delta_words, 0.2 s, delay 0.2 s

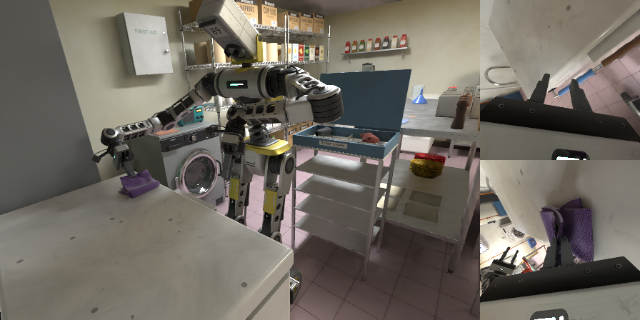R -456 362 880, 54 68 -50, -49 74 46, 6. L -64 306 701, -23 82 -53, 9 56 82, 40. Base. Camera 1266, -2 34 94, 100 6 0

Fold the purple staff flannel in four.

R left 11 down 16 away 9 tipaway 0 close 1 L right 0 B500500500
